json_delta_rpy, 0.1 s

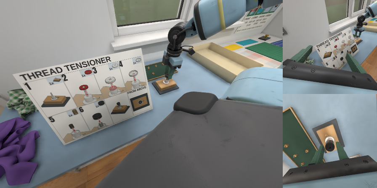R 424 -460 857, -1 0 -100, -88 47 1, 39. L 422 147 1109, 58 -76 -28, -79 -47 -38, 110. Base. Head -42 50. Camera 203 -52 1201, 48 -43 -77, -67 -74 0

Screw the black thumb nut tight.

{"right": {"rotation": {"roll": 0.0, "pitch": 0.0, "yaw": 11.6}}}
